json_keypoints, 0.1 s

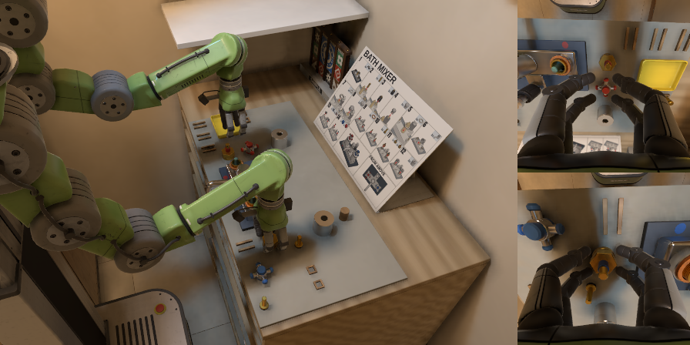R 497 -126 33, 0 0 -100, 0 100 0, 36, tips 19 -26 147, 18 26 146, -18 26 146, -18 -26 146. L 505 215 126, 0 0 -100, 0 100 0, 23, tips 19 19 147, 18 -20 147, -18 -20 147, -18 20 147. Base. Camera 280 -682 896, 22 66 -72, 95 -32 0
{"right": {"points": [497.2, -125.8, 153.3, 497.1, -154.0, 33.4, 497.0, -98.3, 33.2], "thumb": [18.6, -25.8, 146.5], "index": [18.4, 25.8, 146.5], "middle": [-18.4, 26.4, 146.5], "ring": [-18.4, -26.1, 146.4]}, "left": {"points": [505.5, 215.1, 246.0, 505.2, 237.1, 126.0, 505.2, 193.7, 125.9], "thumb": [18.6, 19.4, 146.8], "index": [18.4, -19.9, 146.7], "middle": [-18.4, -19.5, 146.7], "ring": [-18.4, 20.0, 146.7]}, "base": [0.0, 0.0, 0.000]}

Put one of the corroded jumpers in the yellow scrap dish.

{"right": {"points": [497.0, -126.0, 168.6, 496.9, -154.3, 48.7, 496.8, -98.4, 48.5], "thumb": [18.6, -25.7, 146.6], "index": [18.4, 25.7, 146.5], "middle": [-18.4, 27.0, 146.2], "ring": [-18.4, -26.8, 146.5]}, "left": {"points": [505.4, 192.8, 253.2, 505.6, 214.9, 133.2, 504.4, 171.3, 133.1], "thumb": [18.6, 19.5, 146.7], "index": [18.4, -20.0, 146.2], "middle": [-18.4, -19.9, 146.8], "ring": [-18.4, 20.1, 146.2]}, "base": [0.0, 0.1, 0.000]}
